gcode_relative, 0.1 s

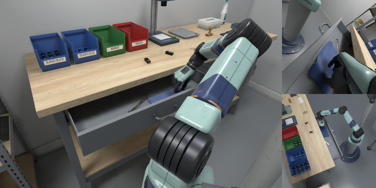R 24 -571 41, 13 -12 -98, 70 71 0, 21, tips 15 22 124, 15 72 126, 6 44 74, -10 40 66, -22 39 60. Camera 52 280 596, 18 -80 -58, -97 -22 0

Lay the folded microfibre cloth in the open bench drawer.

G91 G1 X-0.6 Y0.8 Z12.7 A0.0 B0.0 C0.0 S22.3
